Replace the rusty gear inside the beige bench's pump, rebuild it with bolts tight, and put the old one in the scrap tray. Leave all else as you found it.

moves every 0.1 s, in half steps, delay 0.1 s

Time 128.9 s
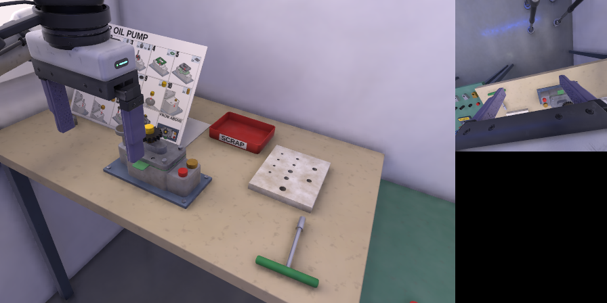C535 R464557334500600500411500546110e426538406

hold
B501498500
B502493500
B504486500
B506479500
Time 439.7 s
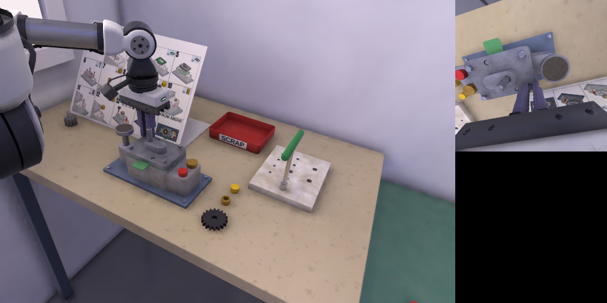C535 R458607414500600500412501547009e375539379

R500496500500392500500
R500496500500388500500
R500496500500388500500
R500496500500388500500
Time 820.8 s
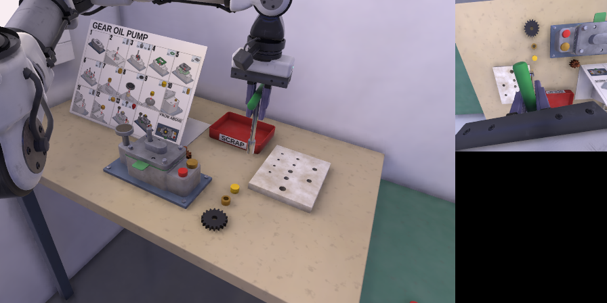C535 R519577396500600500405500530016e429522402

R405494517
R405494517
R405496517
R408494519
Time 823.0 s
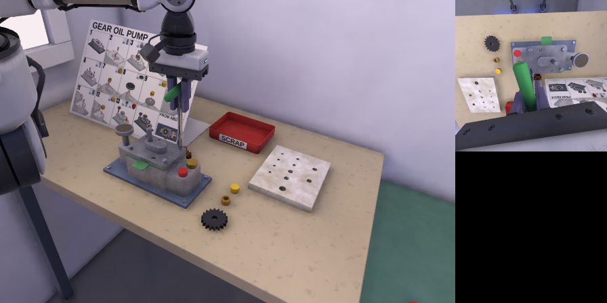C535 R480581403500600499404500527016e391528389

R499502498
hold
R500500500
hold
hold
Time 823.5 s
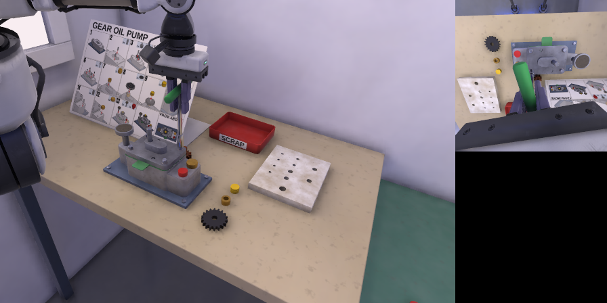C535 R480581403500600499404500527016e391529389

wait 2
R500500500
R500502500
hold
R499502498
R501502497
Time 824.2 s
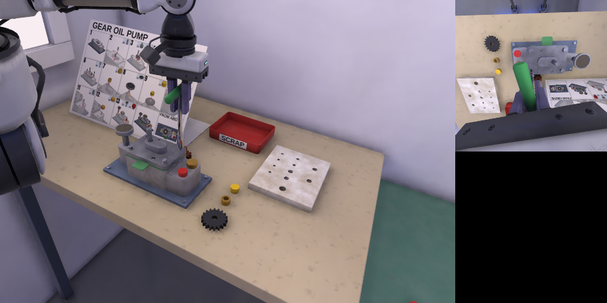C535 R480582403500600499404500527016e391529389

R501504497
hold
R500500500500500500500
hold
hold
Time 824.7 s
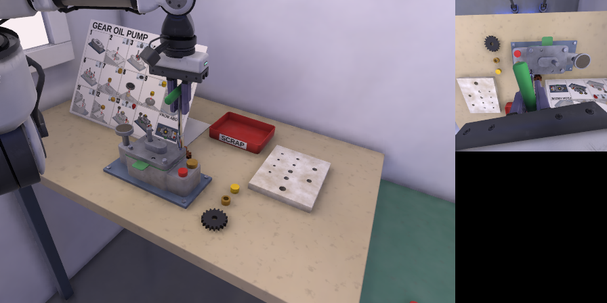C535 R480582403500600500404500527016e391529389

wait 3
R501500502500498500500
R501500502500496500500
R501500502500502500500
R500500500500508500500
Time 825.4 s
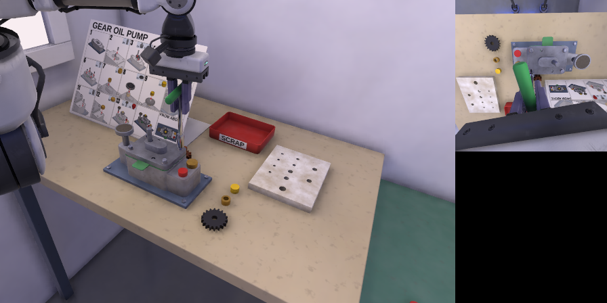C535 R480582403500600499403500525016e391529389

R500502500500504500500
R500502500500496500500
hold
R499500498500500500500
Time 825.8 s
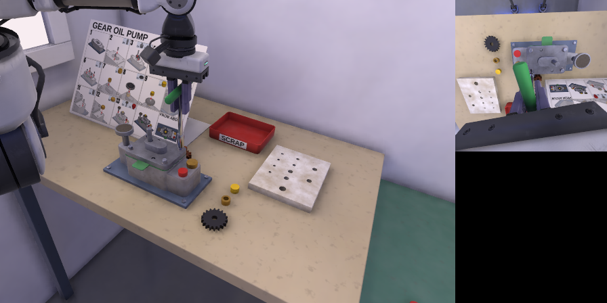C535 R480582403500600499404500527016e391529389

hold
hold
hold
R500502500500496500500
R500502500500494500500
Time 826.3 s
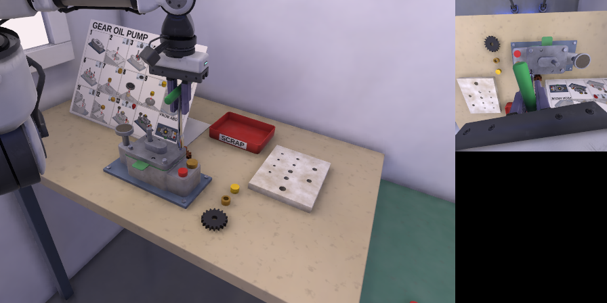C535 R480582403500600499404500527016e391529389

R500500500500502500500
R499498498500510500500
R499498498500504500500
R499498498500496500500
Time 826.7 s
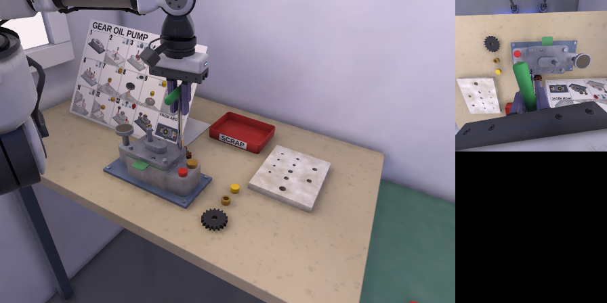C535 R480582403500600499404500528016e391529389

R501498497
R501498497498500501500
hold
hold
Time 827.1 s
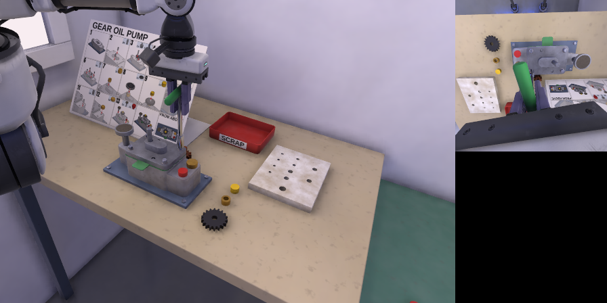C535 R480582403500600500404500527016e391529389

hold
R500500500
R500502500
R500504500
R498504501
R498504501
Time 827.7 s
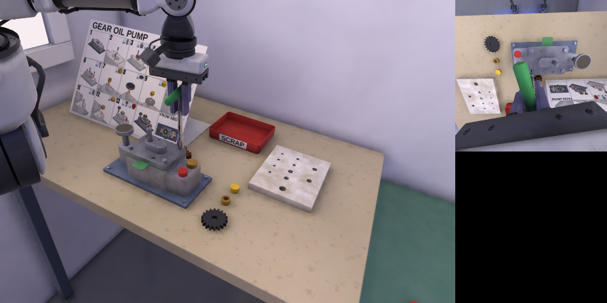C535 R480582403500600499404500527016e391529389

R498504501
hold
R500500500
hold
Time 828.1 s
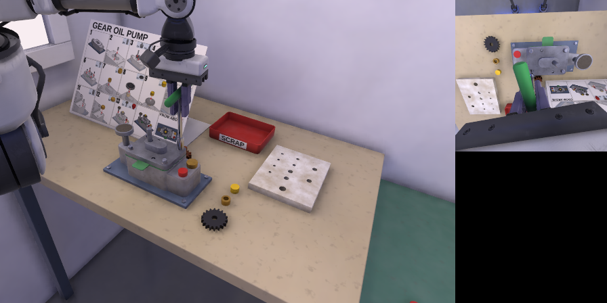C535 R480583403500600499404500527016e391530389

hold
R498498501500506500500
R498498501500510500500
R498498501501508502500
R500498500501504502500
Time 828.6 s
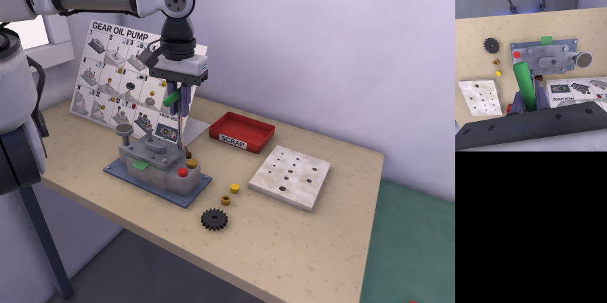C535 R480583403500600499405501531016e390530389

hold
hold
R499500498500506500500
R499500498500512500500
hold
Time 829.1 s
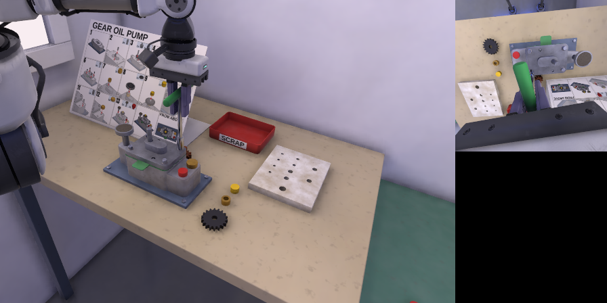C535 R480583403500600499405500532016e391530390

hold
hold
R498500501500508500500
R498500501500512500500
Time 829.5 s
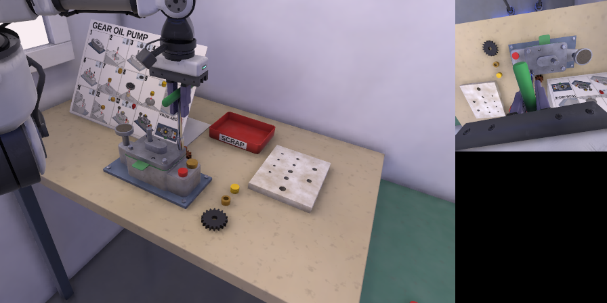C535 R480583403500600499407500536016e391530390

R498500501500510500500
hold
hold
R498500501500508500500
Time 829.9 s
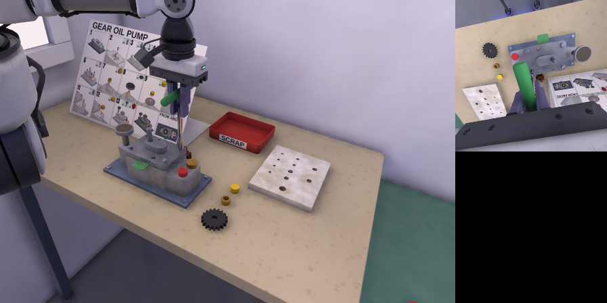C535 R480583403500600499409500541016e390531390

R498500501500512500500
R498500501501510502500
hold
R500500500500504500500
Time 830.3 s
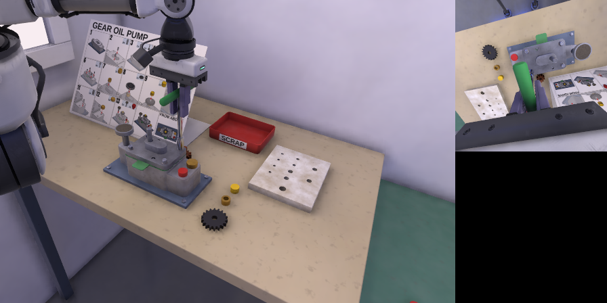C535 R480583403500600499411500545016e390531390

hold
hold
R500500500500508500500
R500500500500512500500
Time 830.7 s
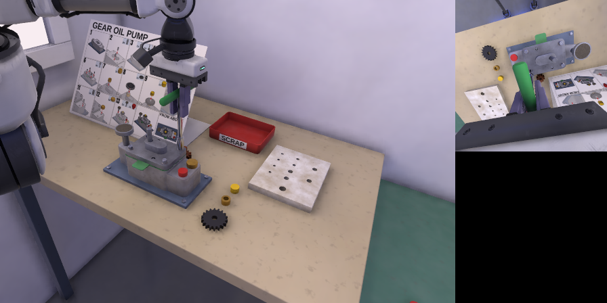C535 R480583403500600499411500546016e391531390

R500500500500510500500
hold
hold
R500498500500508500500
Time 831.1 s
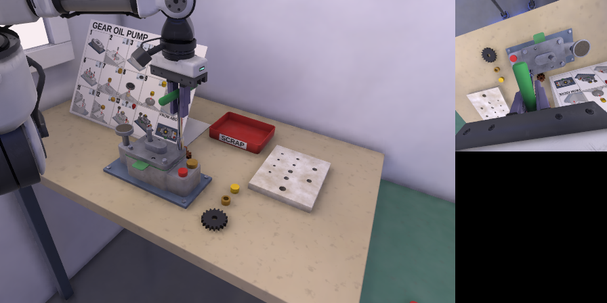C535 R480583403499600500413500550016e391532390

R498498501500514500500
hold
R500498500500506500500
hold
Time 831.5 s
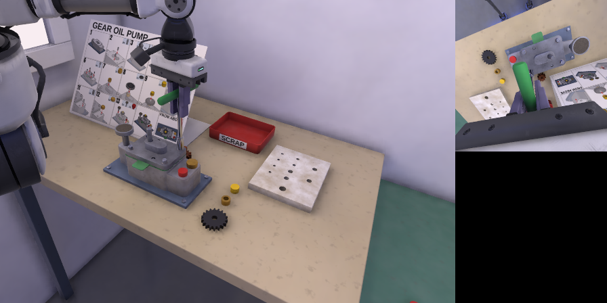C535 R480583403499600500416500555016e391532390

hold
R498498501500508500500
R498498501500514500500
hold
hold
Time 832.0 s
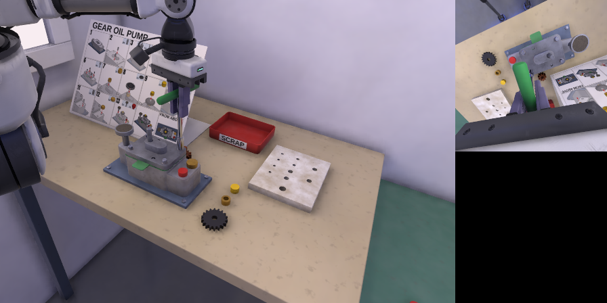C535 R480583403499600500419500559016e391532390

hold
R498498501500496500500
R501500502500488500500
R501496502
R501492502500496500500
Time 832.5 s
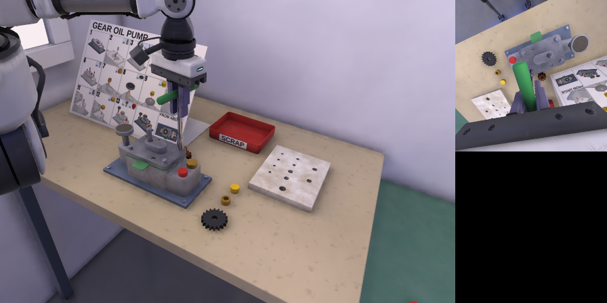C535 R480583403499600499417500556016e391532390

R500488500
R500486500
R500484500
R499482498
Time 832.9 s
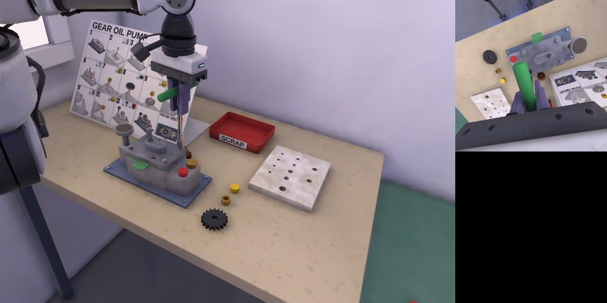C535 R480581403499600499416500555016e391531390

R496478498500498500500
R492474495500494500500
R481480488500484500500
R467488481500472500500
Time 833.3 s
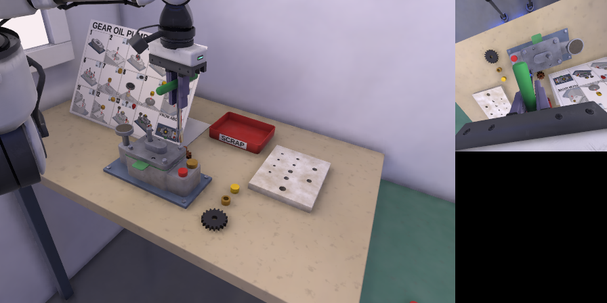C535 R479577403500600499415500553016e390529389

R456496475500464500500
R453496473498462501500
R451496474498462501500
R451496478500462500500
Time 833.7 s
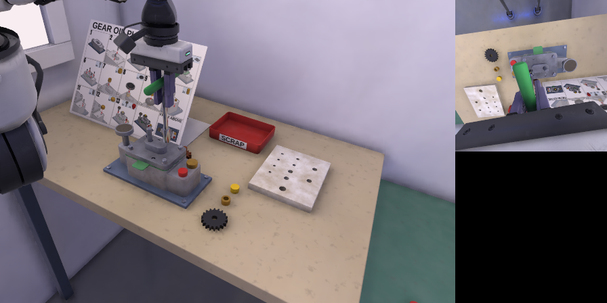C535 R471576398500600499405500533016e383527383

R453498489500462500500
R454500505498462501500
R456502516497464499500
R455504519500464500500
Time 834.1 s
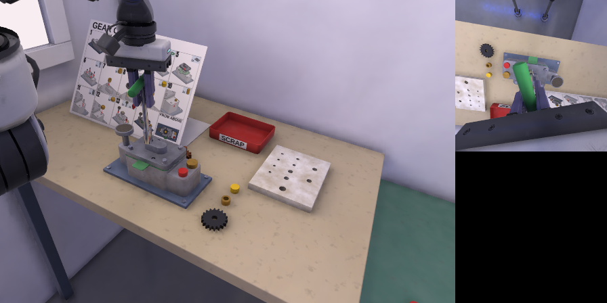C535 R461575396500600499400500506016e374526374

R455504519500464500500
R459502518500466500500
R473508514500476500500
R486514508501486502500e494496490
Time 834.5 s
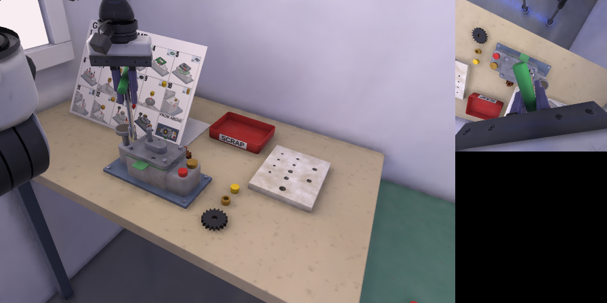C535 R452576400501600498402500481016e369527367

R495516503
R500512500500498500500
R503508501
R501506502
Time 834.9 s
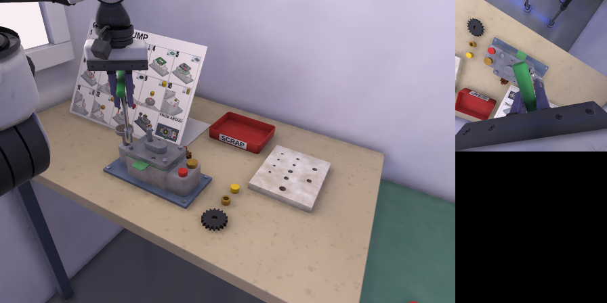C535 R451579401500600499403500475016e368527366

R500506500
R502504499
hold
R500500500
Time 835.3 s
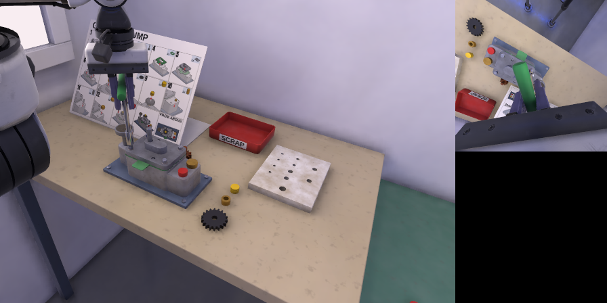C535 R451580401500600499403500475016e368528366

hold
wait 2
R500500500
R501502497
hold
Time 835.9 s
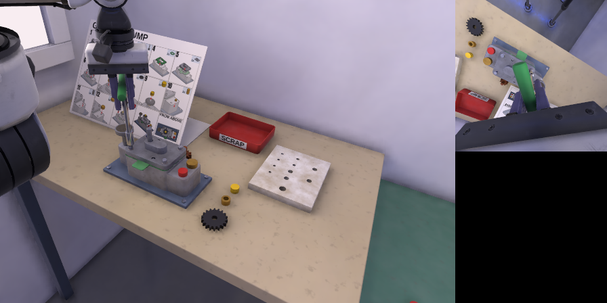C535 R451581401500600498403500475016e368528366

R501502497
R500502500498500501500
hold
hold
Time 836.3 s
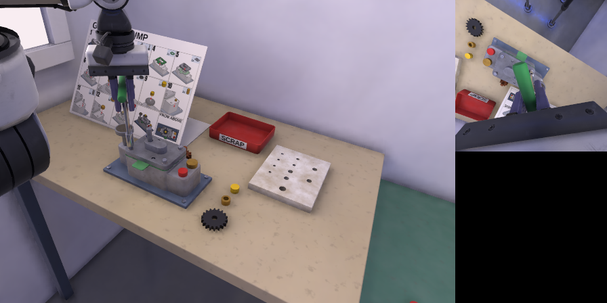C535 R451581400500600498403499475016e368528366

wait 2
R499502498
R498504501
R498504501500498500500
R499504503500496500500
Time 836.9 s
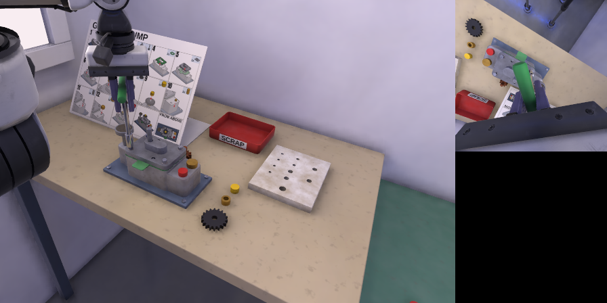C535 R451582400500600498403499475016e368528366

R500504500501500502500
R500504500501506502500
R500502500500502500500
R498498501500494500500
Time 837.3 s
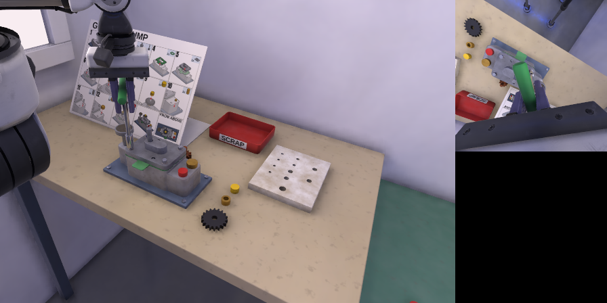C535 R451582401500600498403499476016e368528366

R498498501500496500500
R500500500501502502500
R500500500
hold
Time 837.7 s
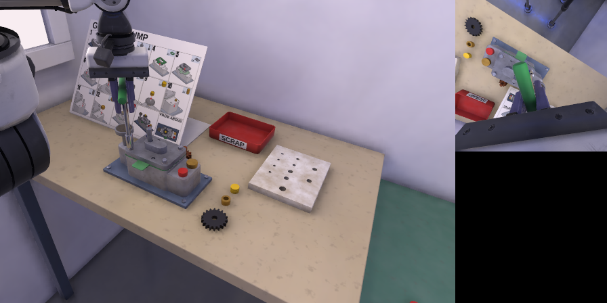C535 R451582401500600498403499475016e368529366

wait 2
R500500500
R500502500
hold
R501502502
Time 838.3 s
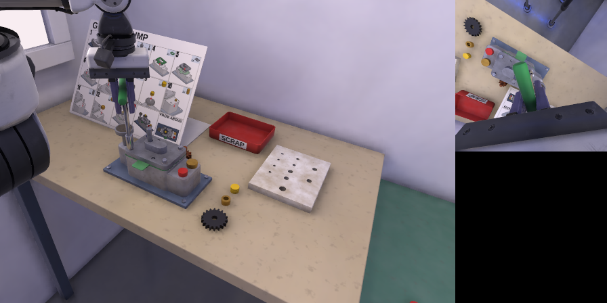C535 R451583401499600498403499475016e368528367

hold
hold
R500500500502500499500
hold
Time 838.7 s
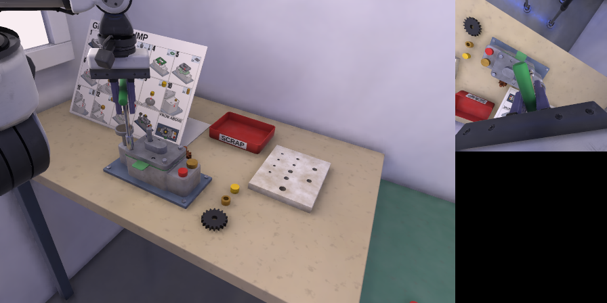C535 R451583401499600498403499475016e368528367

hold
hold
R501500502500506500500
R500500500500512500500
R500500500502516499500
